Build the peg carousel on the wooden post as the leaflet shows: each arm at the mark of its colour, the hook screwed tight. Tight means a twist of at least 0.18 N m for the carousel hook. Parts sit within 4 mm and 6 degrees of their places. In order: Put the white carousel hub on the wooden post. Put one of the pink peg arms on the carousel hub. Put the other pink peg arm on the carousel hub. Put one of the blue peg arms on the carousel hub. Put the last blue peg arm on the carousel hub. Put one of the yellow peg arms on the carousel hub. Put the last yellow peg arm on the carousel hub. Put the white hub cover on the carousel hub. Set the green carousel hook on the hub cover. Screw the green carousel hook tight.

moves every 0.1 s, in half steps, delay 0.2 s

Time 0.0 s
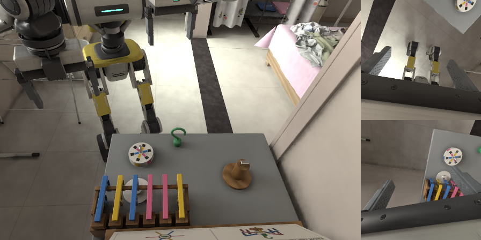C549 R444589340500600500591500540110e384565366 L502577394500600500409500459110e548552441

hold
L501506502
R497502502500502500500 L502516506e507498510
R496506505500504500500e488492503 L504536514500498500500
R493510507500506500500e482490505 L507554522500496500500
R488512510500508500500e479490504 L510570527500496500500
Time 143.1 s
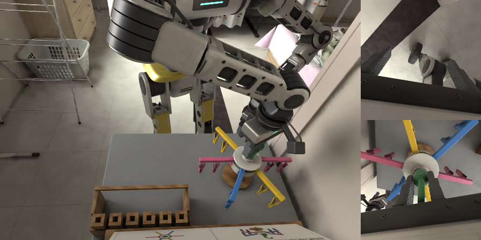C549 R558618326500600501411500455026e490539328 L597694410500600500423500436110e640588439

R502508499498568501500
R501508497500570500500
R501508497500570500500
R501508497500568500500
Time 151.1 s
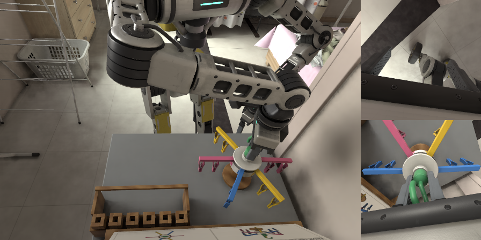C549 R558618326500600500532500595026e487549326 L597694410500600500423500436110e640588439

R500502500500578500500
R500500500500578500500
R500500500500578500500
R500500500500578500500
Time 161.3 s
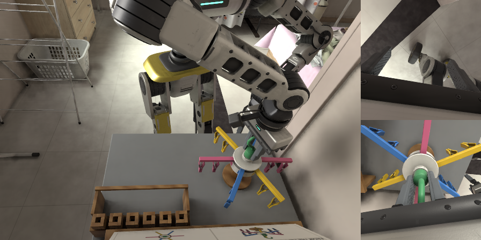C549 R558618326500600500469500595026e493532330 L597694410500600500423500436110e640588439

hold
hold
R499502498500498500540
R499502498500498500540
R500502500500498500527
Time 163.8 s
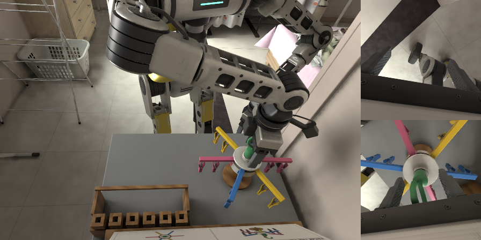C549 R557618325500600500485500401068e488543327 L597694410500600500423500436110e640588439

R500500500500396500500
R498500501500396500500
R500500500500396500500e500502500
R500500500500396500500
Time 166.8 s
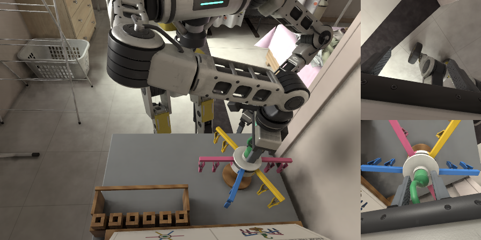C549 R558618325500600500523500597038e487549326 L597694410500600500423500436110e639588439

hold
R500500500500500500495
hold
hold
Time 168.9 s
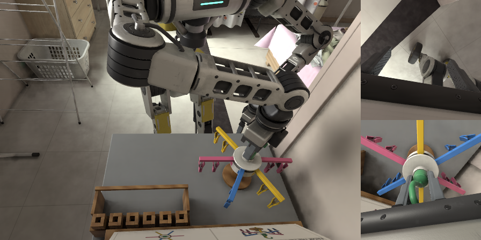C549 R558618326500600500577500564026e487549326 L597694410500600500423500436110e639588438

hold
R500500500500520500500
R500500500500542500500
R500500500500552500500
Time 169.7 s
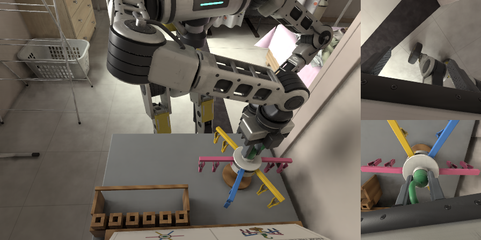C549 R558618325500600500597500523026e487548326 L597694410500600500423500436110e640588439

R500500500500522500500
R500500500500542500500
R500500500500550500500
R500500500500548500500
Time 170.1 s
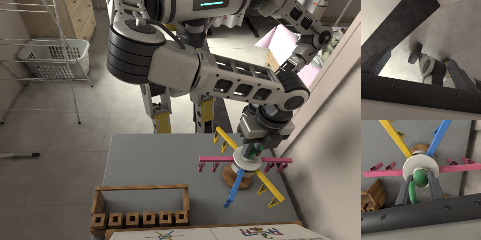C549 R558618325500600500599500516026e487547326 L597694410500600500423500436110e640588439

R500500500500530500500
hold
R500500500500502500500
hold
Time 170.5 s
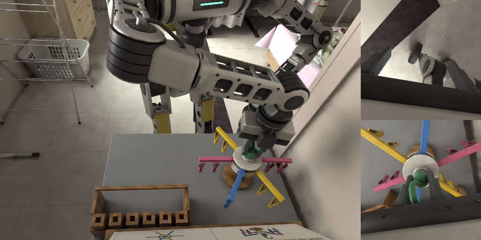C549 R558618325500600500598500482026e487547326 L597694410500600500423500436110e640588439

hold
R500500500500520500500e498492501
R500500500500542500500
R500502500500552500500
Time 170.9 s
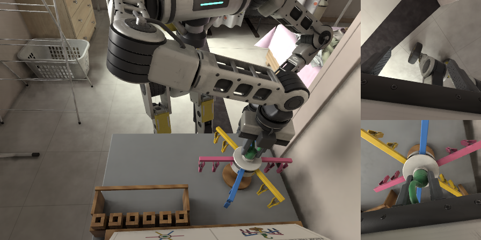C549 R558618325500600500598500478026e487547326 L597694410500600500423500436110e640588439

R500502500500548500500
R500502500500530500500
hold
hold
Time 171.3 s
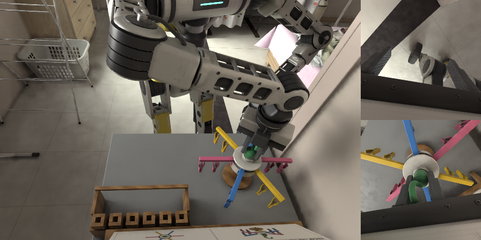C549 R558618325500600500584500446026e488546326 L597694410500600500423500436110e640588439

R502500499500520500500
R501500497500542500500
R502500499500552500500
R502500499499548498500
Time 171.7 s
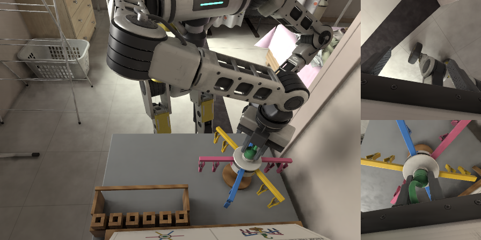C549 R558618325500600500580500440026e488546326 L597694410500600500423500436110e640588439

R502500499499530498500
hold
hold
R502500499500520500500
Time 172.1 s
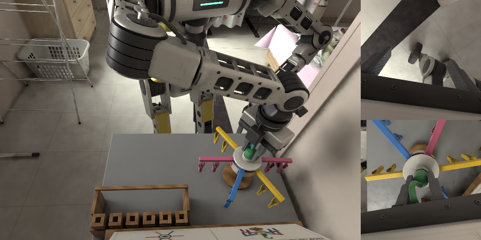C549 R558618325500600501556500417026e488545326 L597694410500600500423500436110e640588439

R502500499500542500500e501490502
R502500499499552498500
R500500500499548498500
R500500500500530500500
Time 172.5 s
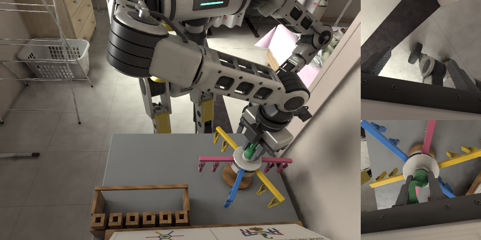C549 R558618325500600501539501408026e488545326 L597694410500600500423500436110e640588439

hold
hold
R500500500500520500500
R500502500500542500500
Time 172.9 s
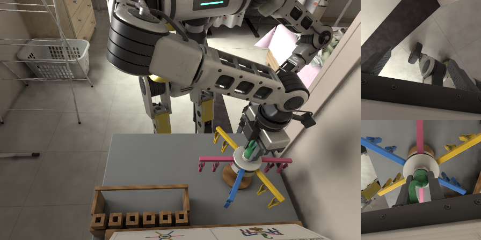C549 R558618325500600501521501402026e488544327 L597694410500600500423500436110e639588439

R500502500500552500500
R499502498500548500500
R499502498500530500500
hold
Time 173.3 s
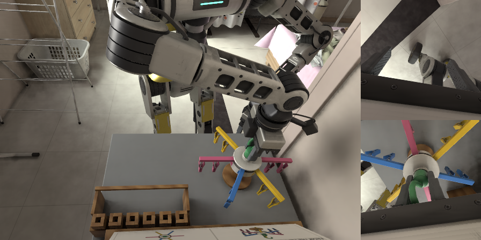C549 R558618325500600501492501400026e488543327 L597694410500600500423500436110e639588439

hold
R500502500498520501500
R500502500498542501500
R499502498500552500500
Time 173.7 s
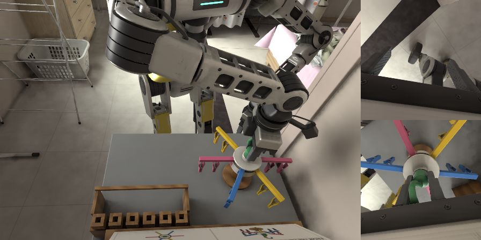C549 R558618325501600501483501401026e488543327 L597694410500600500423500436110e639588439

R499502498500548500500
R499502498500530500500
hold
hold
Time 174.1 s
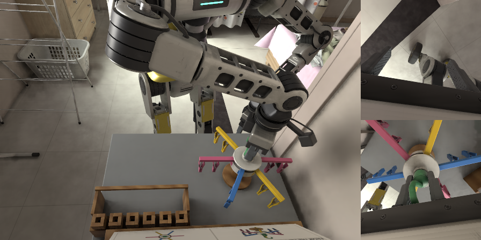C549 R557619325501600500452501413026e488542327 L597694410500600500423500436110e639588439

R501502497500520500500e507492503
R501502497500542500500
R501502497498552501500
R501504497498548501500
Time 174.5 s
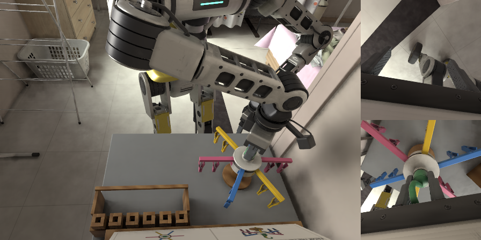C549 R557619325501600501443501418026e488542327 L597694410500600500423500436110e639588439

R501504497500530500500
R501504497500512500500
hold
hold
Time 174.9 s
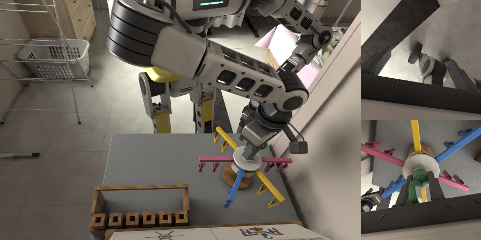C549 R558619325500600501420501441026e489541327 L597694410500600500423500436110e640588439

R499504498500520500500
R499504498500542500500
R499502498498550501500
R500502500498548501500
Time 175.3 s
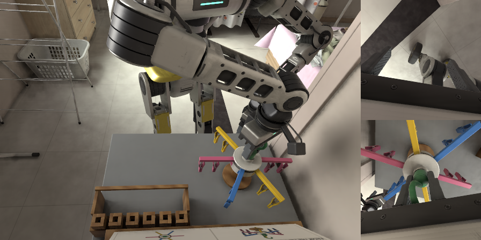C549 R557619325500600501414501450026e489540327 L597694410500600500423500436110e640588439

R500502500500530500500
hold
R500502500500502500500
hold
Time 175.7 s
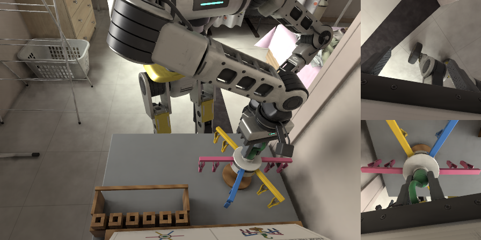C549 R557619325500600500403500475026e489539328 L597694410500600500423500436110e640588439

hold
R502502499500520500500
R502502499500542500500
R502502499500550500500
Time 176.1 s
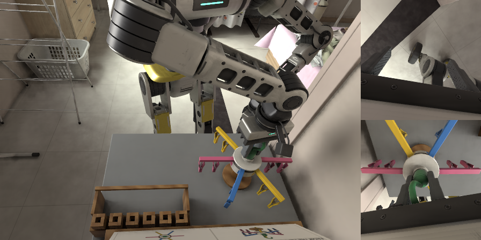C549 R557619325500600500403500477026e489539328 L597694410500600500423500436110e640588439

R500502500500548500500
R500502500500530500500
R500502500500512500500
hold
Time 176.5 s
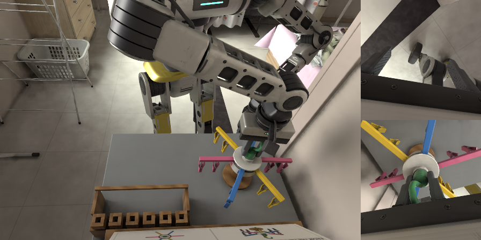C549 R557619325500600500401500512026e490538328 L597694410500600500423500436110e640588439

hold
R501502497500520500500
R501502497500542500500
R501502497500550500500
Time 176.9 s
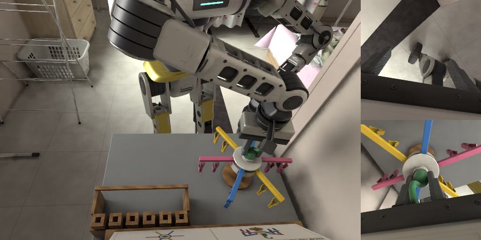C549 R558619325500600500401500516026e490538328 L597694410500600500423500436110e640588439

R501502497500548500500e505488504
R501502497500530500500
hold
hold
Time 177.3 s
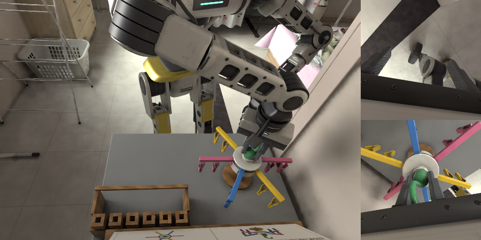C549 R558619325500600500412500548026e491537329 L597694410500600500423500436110e640588439

R500502500500522500500
R500502500500544500500
R500502500500550500500
R500502500500546500500
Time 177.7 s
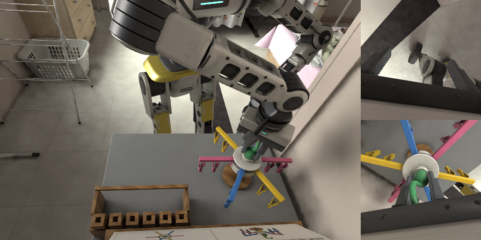C549 R558619325500600501416500555026e491536329 L597694410500600500423500436110e639588438

R500502500500530500500
hold
hold
R500504500500520500500
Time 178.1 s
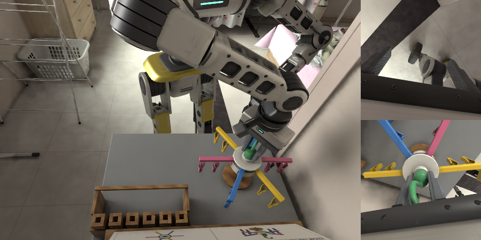C549 R558619325500600500438500579026e492535329 L597694410500600500423500436110e639588438

R500504500500542500500
R500504500500552500500
R501504497500548500500
R501504497500530500500
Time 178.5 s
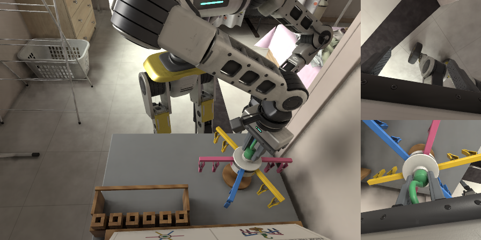C549 R558619326500600500451500587026e492534330 L597694410500600500423500436110e639588438

hold
hold
R499502498
R499502498500500500540
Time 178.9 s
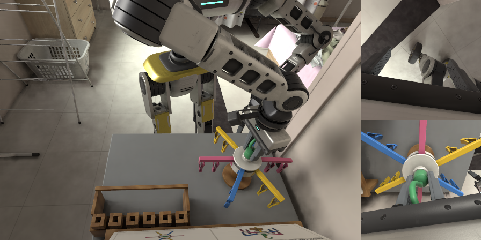C549 R558619326500600500472500596026e493533330 L597694410500600500423500436110e639588438

R501500497500500500540
R502500499500498500530
hold
R501500502500492500500
R501500502500460500500
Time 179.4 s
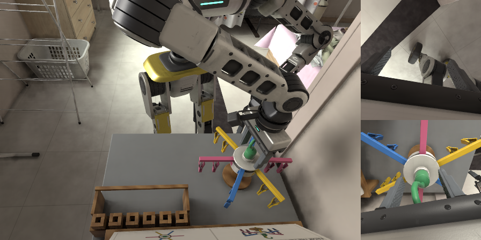C549 R557619325500600500472500596066e493533330 L597694410500600500423500436110e639588438

R498500501500424500500
R497500499499404498500
R500500500500402500500
R502498499500402500500
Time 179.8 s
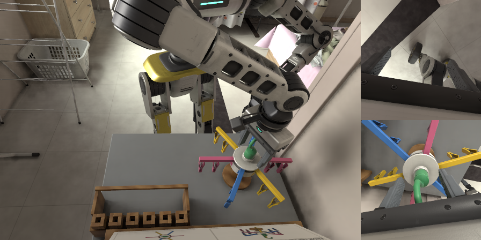C549 R558619325500600500446500584068e492534330 L597694410500600500423500436110e639588438

R502498499500402500500
R500500500500402500500
R498502501500400500500e496508498
R500502500500400500500
